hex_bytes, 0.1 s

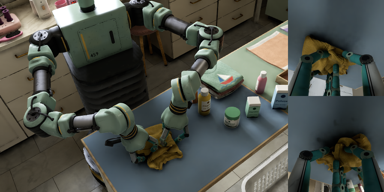R -102 850 584, 22 96 15, 41 -23 88, 43, tips 0 -27 147, 29 17 147, -23 14 146. L -13 852 632, -26 96 -8, 96 24 -15, 39, tips 0 28 147, 24 -14 146, -23 -13 147. Base. Camera 1704, -9 70 71, 99 12 0

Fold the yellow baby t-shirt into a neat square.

7ED7ED7F5800800800AA38008008007C87DE7F58008008007F18137FA800800800AF08008008007E680B7FF800800800800800800
